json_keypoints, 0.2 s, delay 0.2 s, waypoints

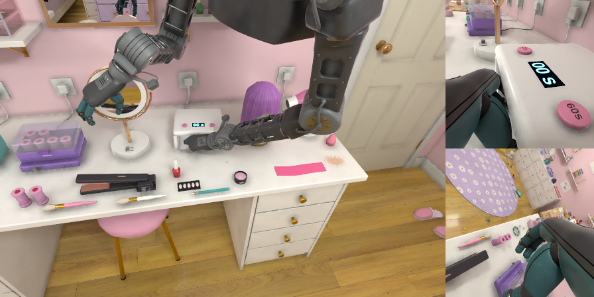R 397 -124 298, 6 -39 -92, 99 12 1, 60, tips 15 9 124, 24 84 125, 6 84 125, -10 40 66. L 77 -195 7, -26 -56 -79, -90 43 -1, 22, tips 16 -21 107, 17 -71 108, 6 -45 63, -10 -43 56. Base. Camera 438 561 730, -40 -63 -66, -86 51 4
{"right": {"points": [390.1, -77.8, 408.5, 357.4, -129.4, 297.7, 437.2, -119.5, 298.7], "thumb": [15.0, 8.9, 124.2], "index": [23.6, 84.1, 125.4], "middle": [6.5, 84.4, 124.9], "ring": [-9.8, 40.4, 65.6]}, "left": {"points": [108.0, -128.0, 102.0, 57.8, -185.9, 7.3, 95.5, -204.0, 7.6], "thumb": [16.3, -20.9, 107.3], "index": [17.4, -70.7, 108.3], "middle": [6.0, -44.8, 62.9], "ring": [-10.0, -43.4, 55.9]}, "base": [0.0, 0.0, 0.000]}

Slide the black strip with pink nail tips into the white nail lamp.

{"right": {"points": [390.6, -78.1, 408.3, 358.1, -129.7, 297.5, 437.4, -119.8, 298.5], "thumb": [14.2, 8.1, 124.0], "index": [23.6, 84.3, 125.4], "middle": [6.4, 83.9, 124.6], "ring": [-9.8, 40.4, 65.7]}, "left": {"points": [107.4, -128.8, 101.9, 53.3, -184.6, 7.1, 99.0, -206.6, 7.5], "thumb": [14.3, -14.3, 107.7], "index": [15.7, -77.7, 108.2], "middle": [6.0, -44.3, 65.4], "ring": [-10.0, -42.5, 57.9]}, "base": [0.2, -0.2, 0.000]}
